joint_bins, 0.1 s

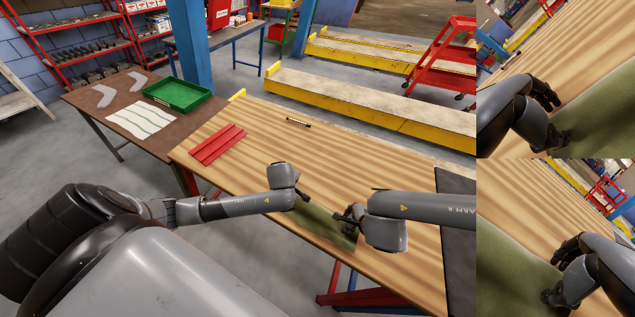R joints 100 53 -128 112 -142 45 -64, 498 -165 21, -1 0 -100, 100 -8 -1, 43, tips 17 17 124, 26 77 124, 6 77 125, -15 77 121. L joints 15 25 -46 110 1 -76 51, 519 61 21, -2 0 -100, -100 9 2, 44, tips 17 -17 123, 26 -77 125, 6 -77 124, -13 -40 67. Torso joints 749. Base. Camera 116 40 621, 55 34 -76, 52 -85 0

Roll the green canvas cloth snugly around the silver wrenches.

128 128 128 128 128 128 128 118 128 128 128 128 128 128 128 128 128 128 128 128 128 128 128 128 128 129 128 118 127 129 128 128 128 128 128 128 128 128 128 128 128 128 128 128
